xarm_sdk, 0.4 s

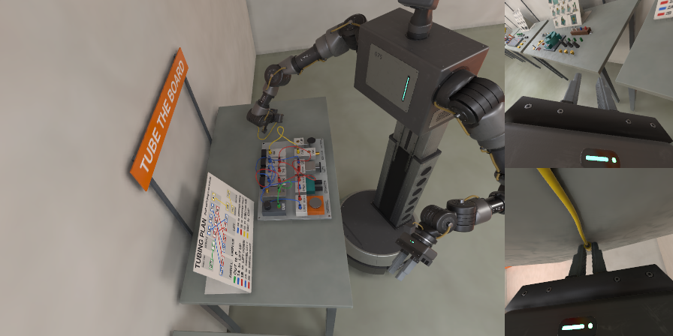R 300 -590 877, -62 -45 -64, 59 -81 0, 12. L 449 467 1086, 86 24 -45, -8 -81 -59, 28. Base. Camera 838 644 2083, -15 -62 -77, -88 43 -18
right.set_servo_cartesian([299.6, -590.5, 876.6, -179.9, 49.9, 36.1])
right.set_gripper_position(89)
left.set_servo_cartesian([449.0, 466.7, 1086.4, -127.5, -42.5, -47.2])
left.set_gripper_position(220)
base.move(0.0, 0.0, 0.0)

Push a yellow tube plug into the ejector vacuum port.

right.set_servo_cartesian([301.1, -575.0, 932.1, -177.8, 46.1, 38.3])
right.set_gripper_position(0)
